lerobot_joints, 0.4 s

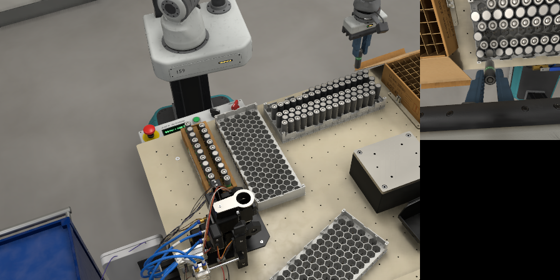R joints -53 33 86 0 61 45, 416 471 141, 0 0 -100, 14 -99 0, 17. Torso joints 430. Camera 1484 -107 1144, -65 6 -76, 21 97 -9
{"j1.pos": -52.9, "j2.pos": 33.2, "j3.pos": 86.4, "j4.pos": 0.0, "j5.pos": 60.7, "j6.pos": 44.5, "grip.pos": 16, "t1.pos": 430.0}

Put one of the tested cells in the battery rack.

{"j1.pos": -53.3, "j2.pos": 36.4, "j3.pos": 87.3, "j4.pos": 0.2, "j5.pos": 56.3, "j6.pos": 44.9, "grip.pos": 11, "t1.pos": 430.0}
